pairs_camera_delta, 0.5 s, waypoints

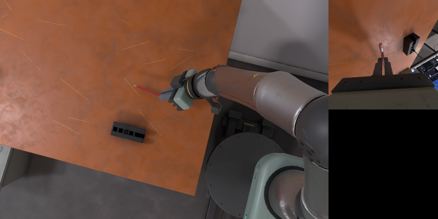R 1 -43 903, -63 13 77, -41 78 -47, 6. Camera 957, -1 -11 -99

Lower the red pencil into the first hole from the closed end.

position x=-65 y=+57 z=-52 rotation rx=-33.9 ry=+5.2 rz=+31.2 grip=-6
